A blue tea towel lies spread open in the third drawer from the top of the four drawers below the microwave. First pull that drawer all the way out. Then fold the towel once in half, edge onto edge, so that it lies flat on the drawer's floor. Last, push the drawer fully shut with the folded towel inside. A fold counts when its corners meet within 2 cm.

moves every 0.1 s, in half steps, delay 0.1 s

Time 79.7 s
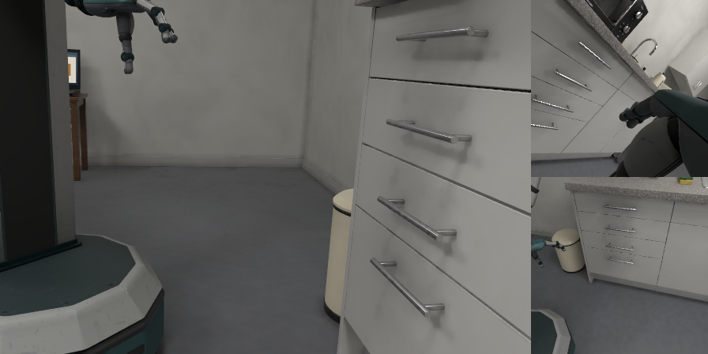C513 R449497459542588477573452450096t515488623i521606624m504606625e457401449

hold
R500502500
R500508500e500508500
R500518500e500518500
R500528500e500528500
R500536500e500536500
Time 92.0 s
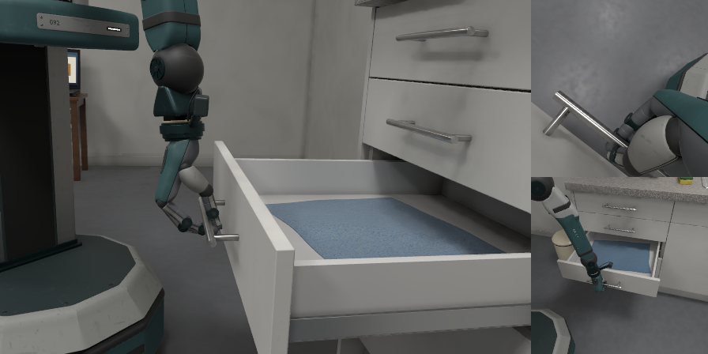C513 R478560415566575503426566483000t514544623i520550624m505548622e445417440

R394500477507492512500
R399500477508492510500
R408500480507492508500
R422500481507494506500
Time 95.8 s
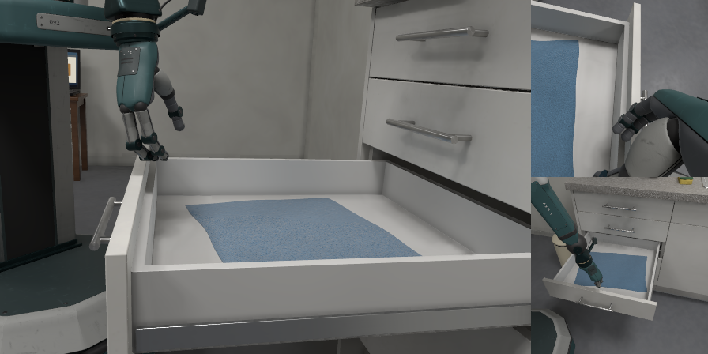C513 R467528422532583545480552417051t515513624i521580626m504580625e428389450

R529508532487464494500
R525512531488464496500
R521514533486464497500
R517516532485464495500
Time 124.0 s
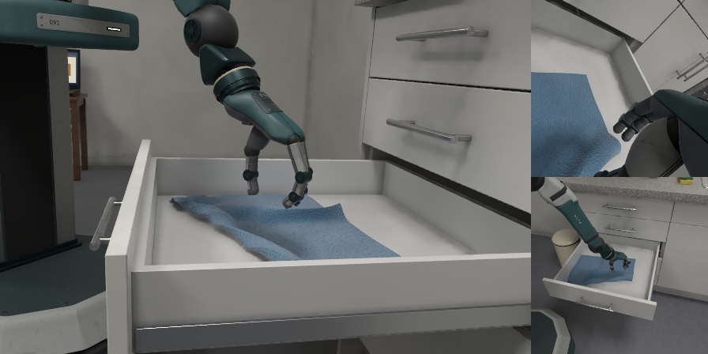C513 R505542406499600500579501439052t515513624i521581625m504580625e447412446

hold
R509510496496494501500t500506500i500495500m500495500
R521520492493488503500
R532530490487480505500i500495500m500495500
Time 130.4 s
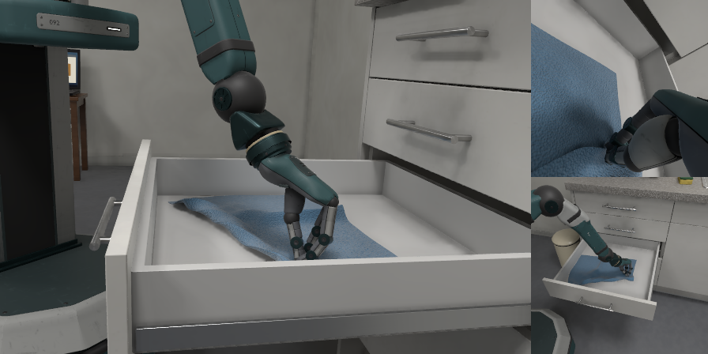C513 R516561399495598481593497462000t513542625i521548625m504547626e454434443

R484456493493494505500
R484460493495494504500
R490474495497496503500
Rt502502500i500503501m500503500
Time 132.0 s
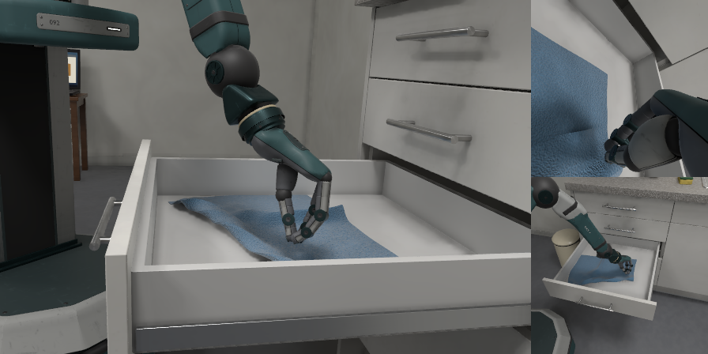C513 R513554398493597477594498466000t514543624i521551625m504551625e452426444

hold
Ri500497499m500498499
Rt501503499i500498500m500499500
R500502500502502499500t501493501i500508501m500508501
R501502502503504497500t501479501i501518502m500522501
R501504502503506497500t502478501i500523500m500526501
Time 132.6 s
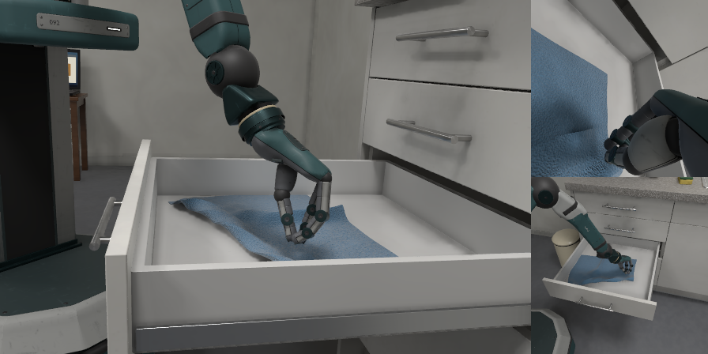C513 R513554398494597478594498465007t514536625i522558628m504559626e452427443

R501502502504506499500t500478499i500522498m500517499
R502502499504506499500t500487499m500510499
R502502499504504499500i499506499
R501504502504504499500m500503500
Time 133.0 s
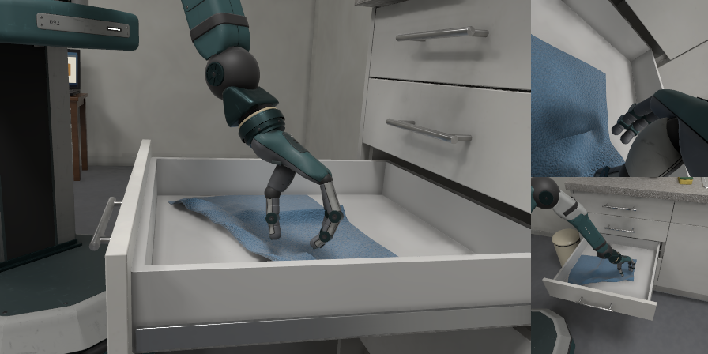C513 R514555398495598481592498462048t515515624i522579626m504578625e452427443

R501504502504506499500
R501502502503506497500
R501502502503506497500
R499504503504506499500
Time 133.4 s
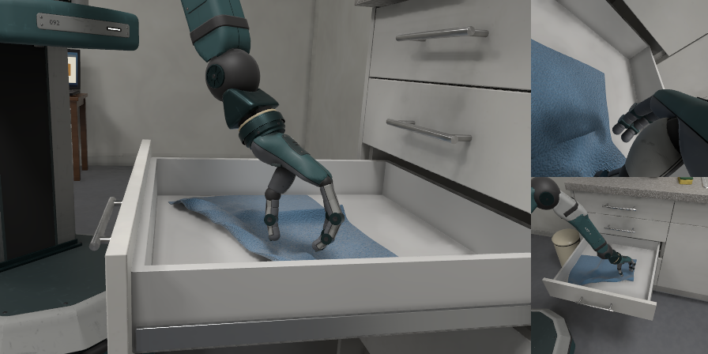C513 R514555399496599483591497458050t515514624i521579626m504579625e453428443

R500504500504506499500
R500502500504506499500
R501502502504504499500
R501504502504504499500
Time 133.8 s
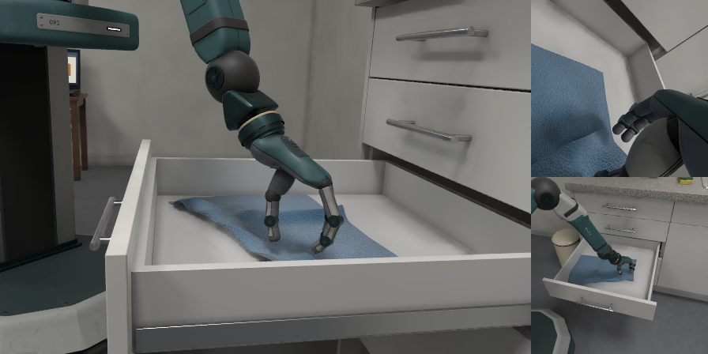C513 R514556399496599486589497454050t515514624i521579626m504579625e453428443

R501508502504504499500
R500518500
R500526500
R500524500
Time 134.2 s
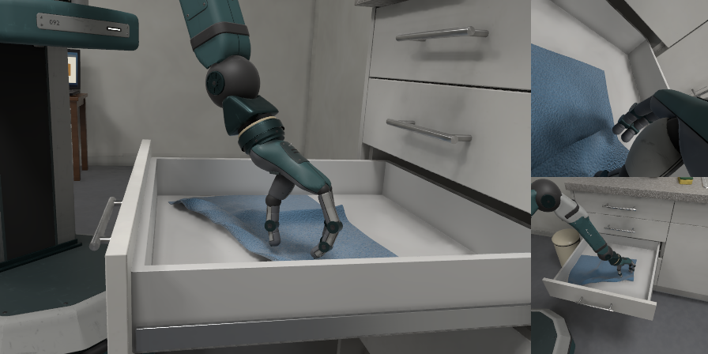C513 R514559399496599488588497453050t515514624i521579626m504579625e453431443

R500518500
R500514500
R500512500
hold
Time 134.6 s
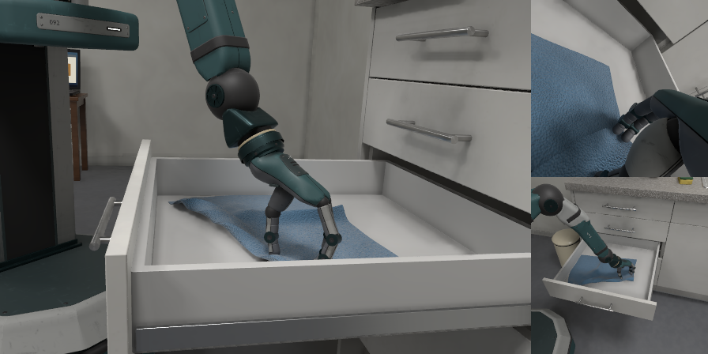C513 R514562399497599488588497453050t515513624i521579626m504579625e454434442

hold
Rt501501500
Rt500506500i500495499m500495500
Ri500495500
Ri500495500m500495500
Rt501504500i500496500m500495500
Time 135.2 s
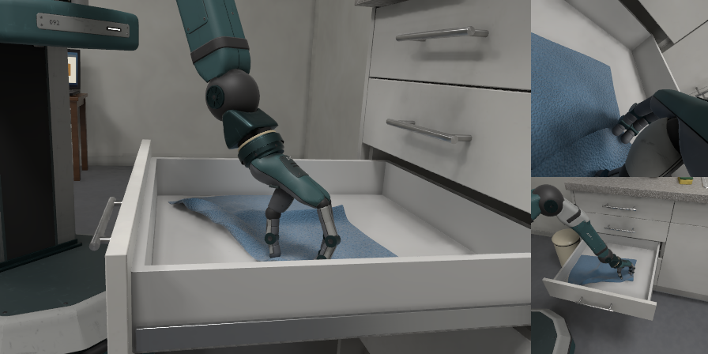C513 R514562399496599488588497453043t514517624i521575625m504575625e454434442

Rt501504500i500495500m500495500
Rt501504500i500495500m500495500
Rt501504500i500495500m500495500
Rt500504500i500494500m500495500
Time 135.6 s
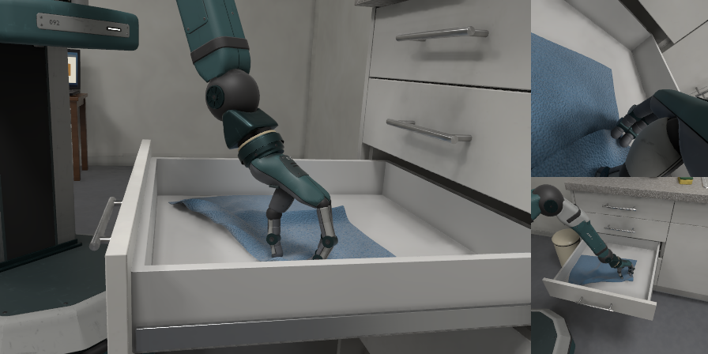C513 R514562399497599488588497453035t515519624i521571626m504569625e454434442

Rt500505500i500494500m500495500
Rt500499500i500494500m500495500
Ri500493500m500495500
Ri500493499m500495500
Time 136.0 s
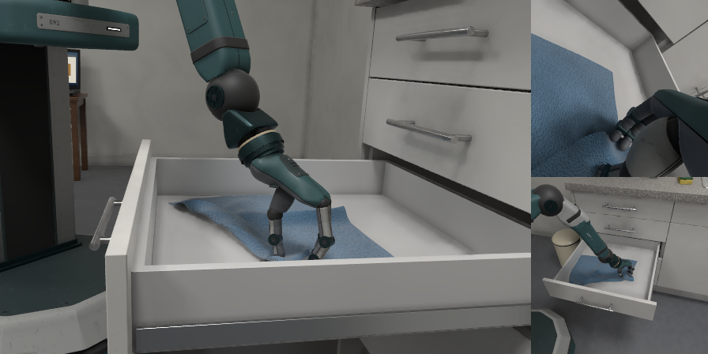C513 R514562399497599488588497453028t514521624i521565626m504563625e454434442

Ri500492499m500495500
Ri500493499m500495500
Ri500494500m500495500
Ri500494500m500495500
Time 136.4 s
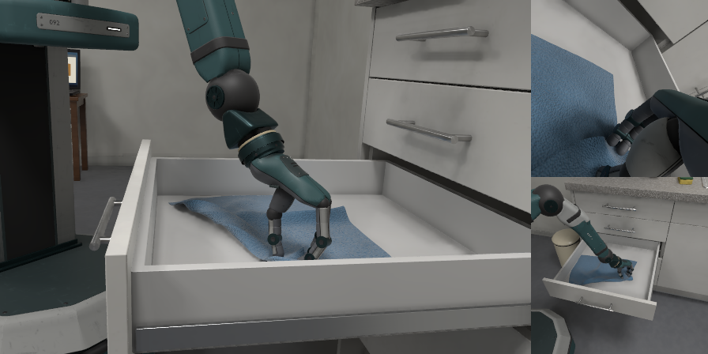C513 R514562399497599488588497453023t514519624i521558626m504557625e454434442

Ri500494500m500495500
Ri500493499m500495500
Ri500493498m500494500
Rt501505500i500496499m500499500
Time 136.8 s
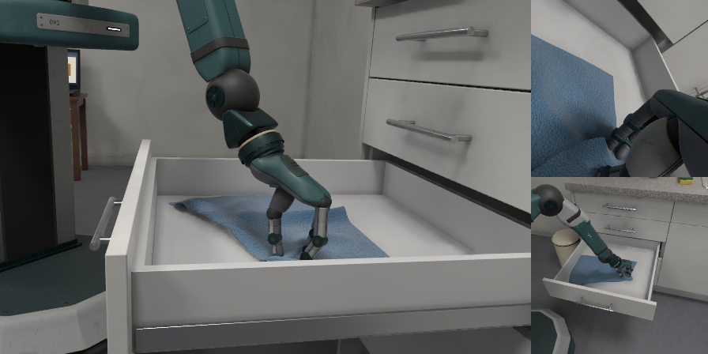C513 R514562399497599488588497453017t514519624i521552626m504551626e454434442

Rt501510499i500495498m500499498
Rt502515498i499493498m500497498
Rt501515498i499491497m500496498
Rt501511498
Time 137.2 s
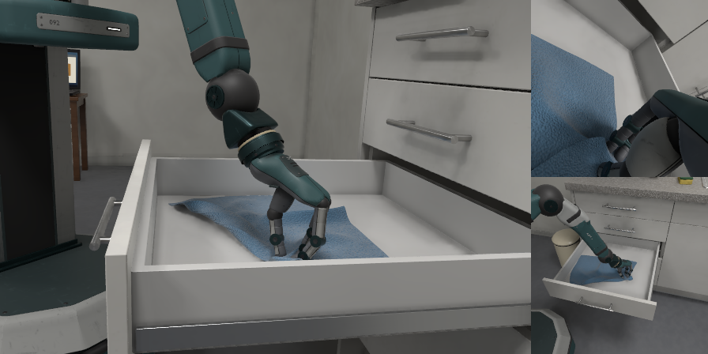C513 R514562399497599488588497453005t515527623i521547624m504548624e454434442

Rt501510498i499493497m501496499
Rt501510498m501495499
hold
Rt501511498
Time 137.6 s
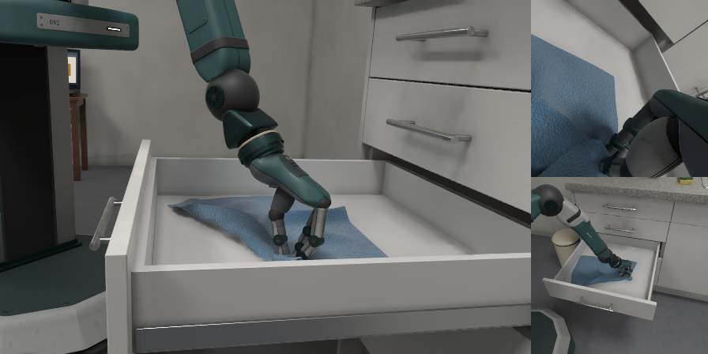C513 R514562399497599488588497453001t515529624i520545624m505545625e454434442

hold
hold
Rt501511497
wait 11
R493488498497496503500
R486470497491490505500
R483458494490486506500
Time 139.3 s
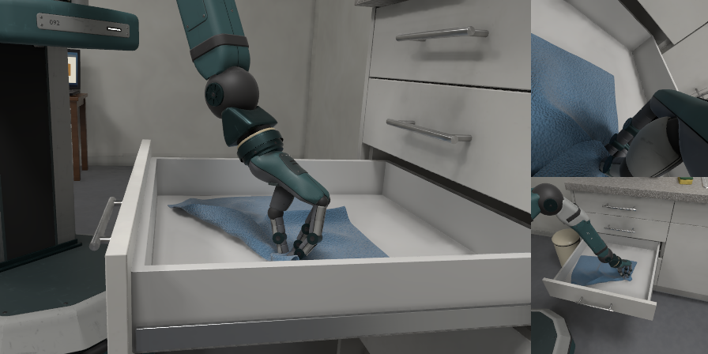C513 R513559399495599485590498456001t515530624i520545624m505545625e453431442

R485460495490488508500
R490476495
hold
R498500501500500500500
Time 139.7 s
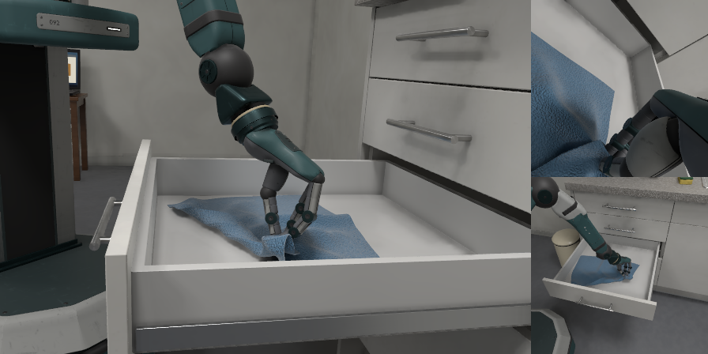C513 R510554398493598481592499461001t515530624i520545624m505545625e451426443

hold
hold
hold
R499488492498494505500
R496476484495490510500
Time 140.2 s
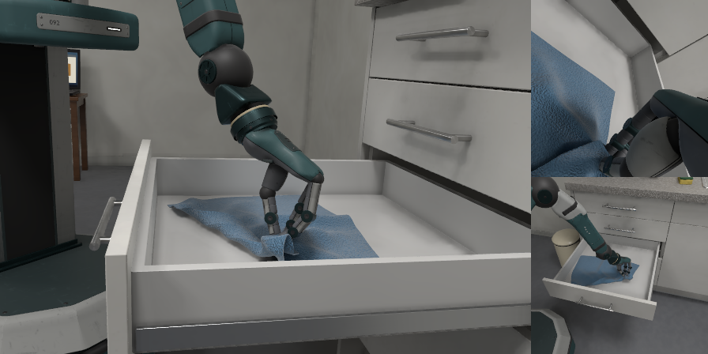C513 R510554398493598481592499461001t515530624i520545624m505545625e451425443

R493464477492484514500
R491460476491482514500
R491462478492484514500
R493470481495488510500
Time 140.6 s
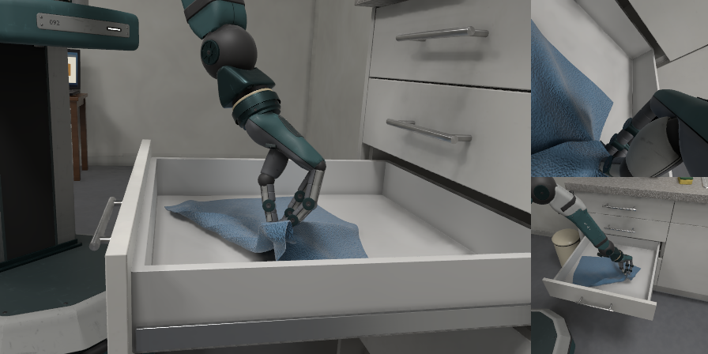C513 R509547393487596474596506472000t516530624i520545624m505545625e449420443

hold
R499494496499498503500
hold
hold
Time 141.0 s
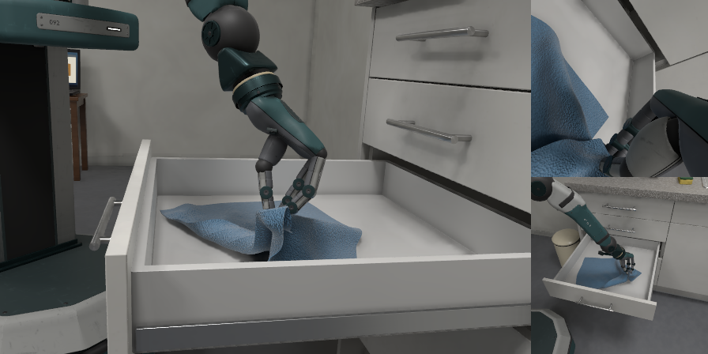C513 R508544391484595472596509475000t516530624i520545624m505545625e448418442

hold
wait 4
R504514481500508496500
R506528461503516492500
R506538450506522489500
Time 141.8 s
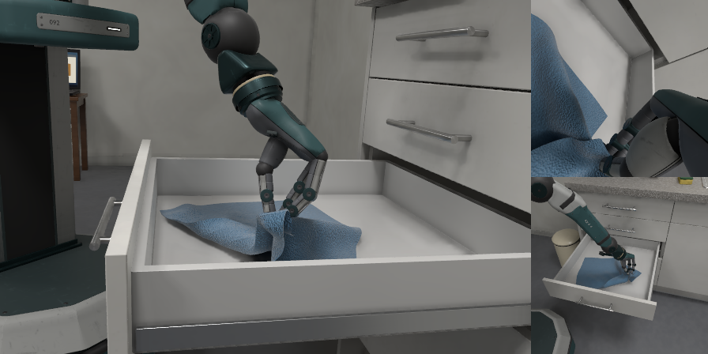C513 R509547388485595474595507470000t516530624i520545624m505545625e448422441

R502540450506524489500
R490544457508528488500
R477548464510528487500
R472542477508526488500
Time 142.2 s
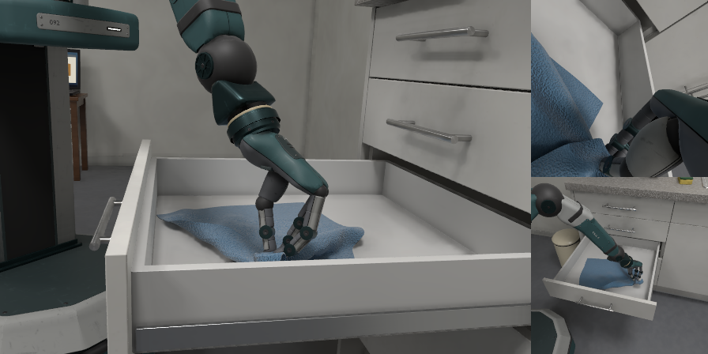C513 R507556379488598483588502453000t515530624i520545624m505545625e447432435

R475532486507520491500
R484518493
hold
hold
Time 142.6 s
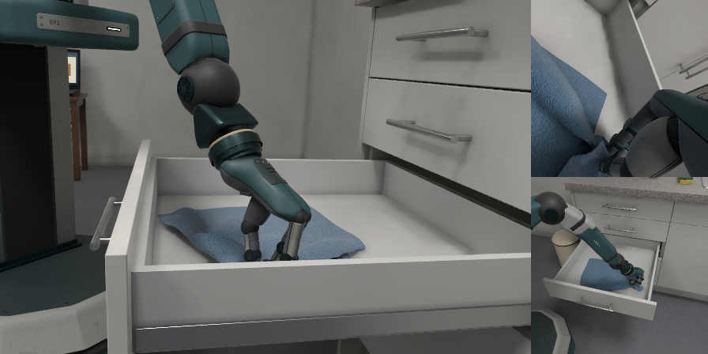C513 R504560378491599487584500446000t515529624i520545624m505545625e446436433

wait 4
Rt501508498i500499499m500502499
Rt500498500i502515503m499516502
Rt500487501i501531503m499526502
Rt500484501i501531502m500527501
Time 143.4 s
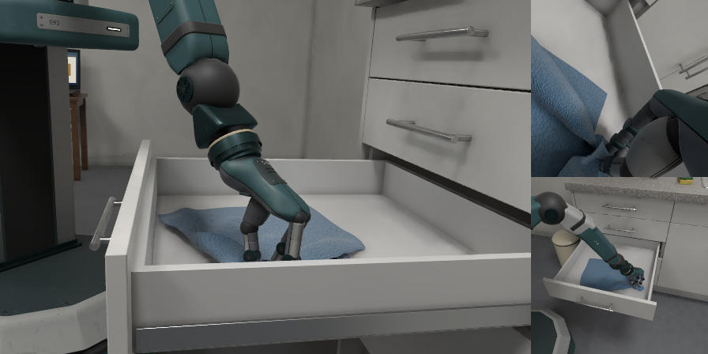C513 R504560378491599487584500446016t515527624i521556627m504559626e446436433

Rt500485500i500523499m500517499
Rt500493500i500512498m500512499
hold
hold
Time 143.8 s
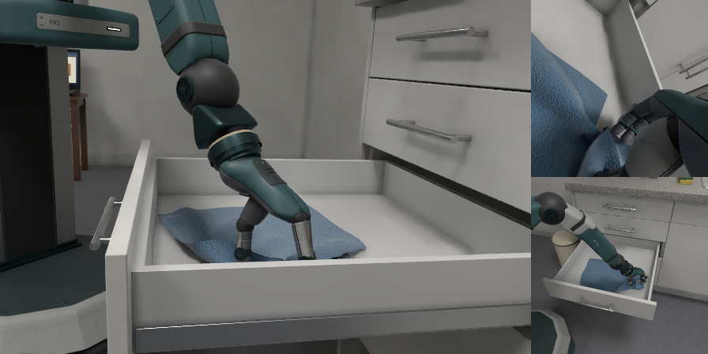C513 R504560378491599487584500446051t515513624i521580626m504579625e446436433

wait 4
R498498501
R494498502500502500500
R493496503
R493496503
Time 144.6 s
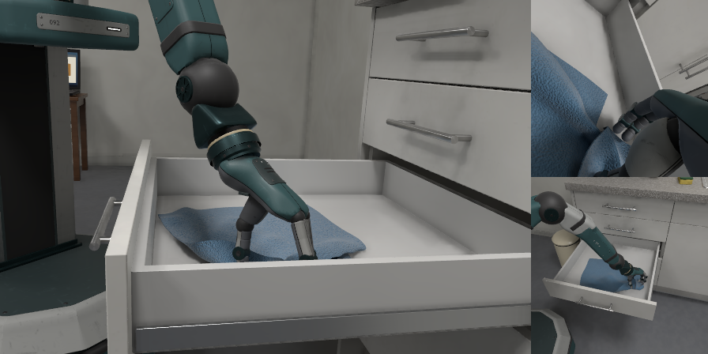C513 R503560378491599487584500445052t515513625i521580625m504581625e446435433

R498484505
R501468508502502499500
R511448513504502499500
R520432518506502498500
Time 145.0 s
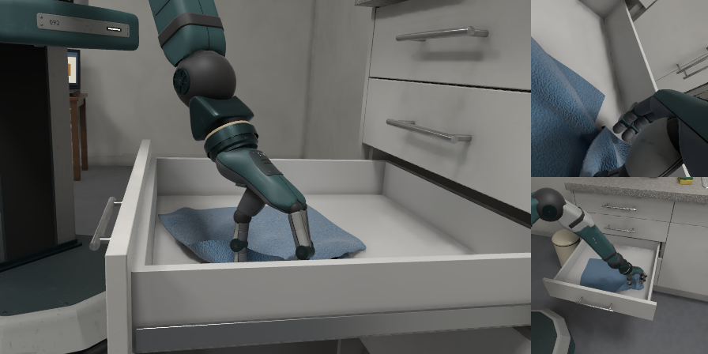C513 R503555379492599488583500445052t515513625i521580625m504581625e446429435

R536434527507502497500
R554450535507500495500
R568470538507500495500
R575480539507500495500
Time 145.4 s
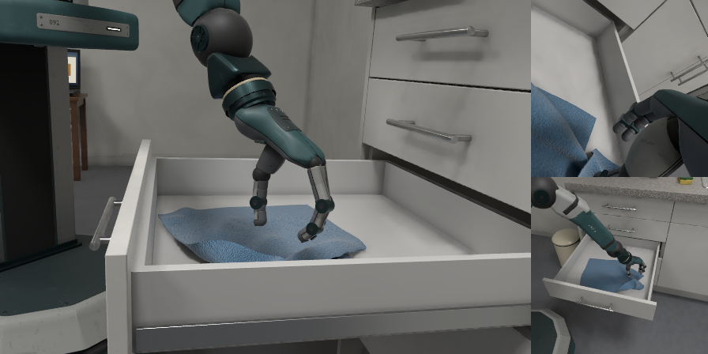C513 R512544385494599492583500444052t515513625i521580625m504581625e448422440

R568486536507500495500
R557490530505500496500
R538494520503500497500
hold
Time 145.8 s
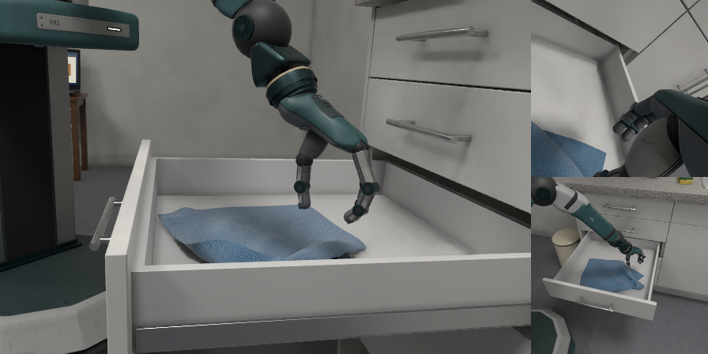C513 R524541392497600496583500444052t515513625i521580625m504581625e452424444

hold
R501500502
hold
hold
R492502523500498500500
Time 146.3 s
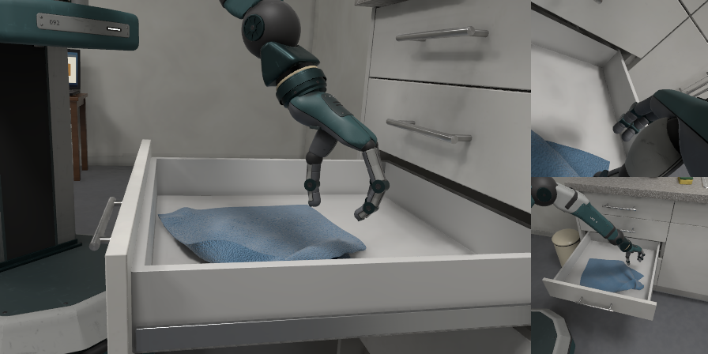C513 R526541392498600497583500444052t515513625i521580625m504581625e452424444

R485506549500494500500
R476508576500490500500
R470510589501488502500
R466512599501488502500
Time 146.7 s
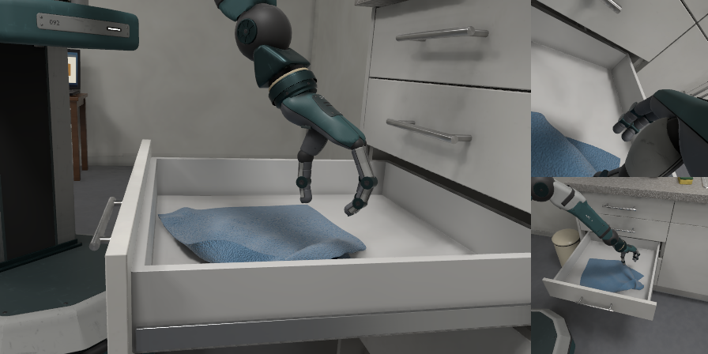C513 R522542403498600496586500448052t515513625i521580625m504581625e452418449

R467512603500486500500
R468514605500486500500
R468516605501484502500
R468520605500484500500
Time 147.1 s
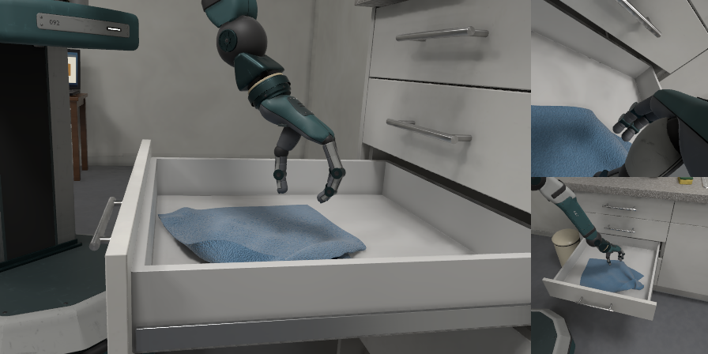C513 R515545424498600495590500457052t515513625i521580625m504581625e454413456

R467526603498482501500
R468536600497480499500
R469544596497480499500
R474548581497482499500
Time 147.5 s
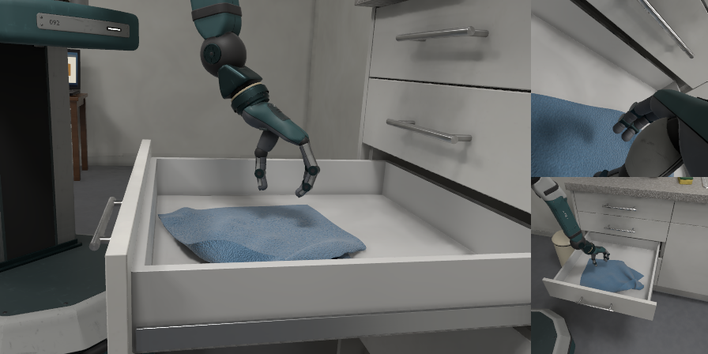C513 R508551444499600493595498469052t515513625i521580625m504581625e458414463

R481550561497486499500
R490544536
R498534516500496500500
R500524504
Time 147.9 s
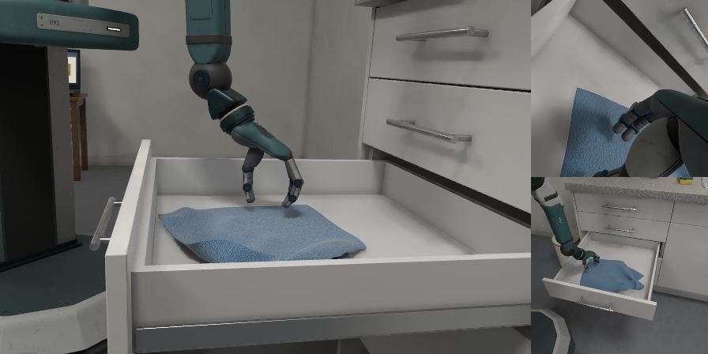C513 R505560454501600491597498477052t515513625i521580625m504581625e463421466

R501518502500500500500
R500510500
hold
hold
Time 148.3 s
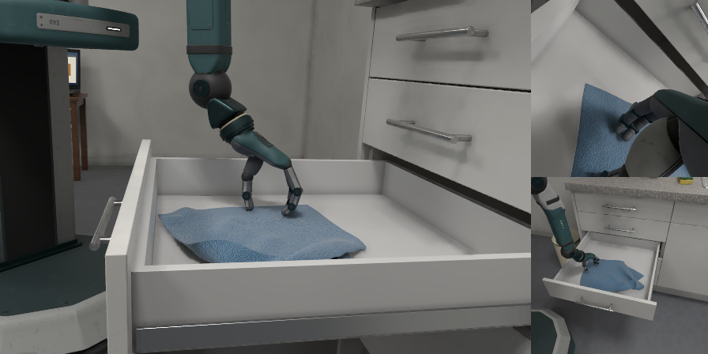C513 R505562455500600491597498477053t515512625i521580625m504581625e463423466

R508506510504502499500t500501500
R516506519507504497500
R522506528509506496500t502502500
R522506530511508496500
